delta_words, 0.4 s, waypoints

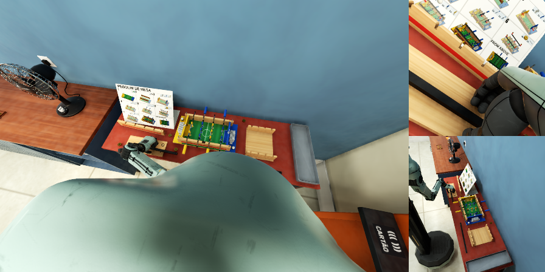R -380 912 387, 2 100 0, 26 0 97, 42, tips 20 24 149, 30 87 150, 8 83 150, -13 48 79. Base. Head 20 62. Camera 945, 0 88 47, 100 0 0

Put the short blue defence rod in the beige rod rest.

R right 10 up 60 tipaway 0 close 19t500506500i500495499m500500500r500500501 B500500500 E499500
